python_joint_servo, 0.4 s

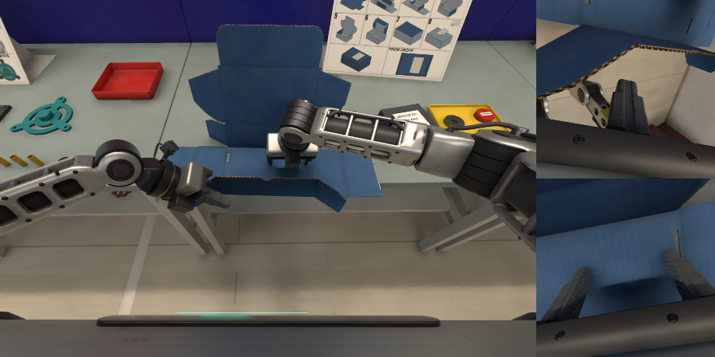R joints 58 21 -84 90 43 -77 70, 481 -53 17, 32 1 -95, 1 -100 0, 85. L joints 30 56 -59 120 78 -51 46, 333 96 61, 5 -66 -75, -2 -76 65, 0. Torso joints 487. Base. Head 0 57. Camera 108 0 506, 54 0 -84, 0 -100 0
right.servo_j([1.019, 0.374, -1.461, 1.563, 0.757, -1.352, 1.223])
right.gripper.move(0.085)
left.servo_j([0.532, 0.983, -1.034, 2.089, 1.365, -0.896, 0.806])
left.gripper.move(0.000)
torso.move(0.487)
base.move(0.000, 0.000, 0.000)
head.move(0.001, 1.001)

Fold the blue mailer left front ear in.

right.servo_j([1.001, 0.373, -1.471, 1.543, 0.766, -1.330, 1.208])
left.servo_j([0.335, 1.152, -0.949, 1.908, 1.896, -0.827, 0.157])
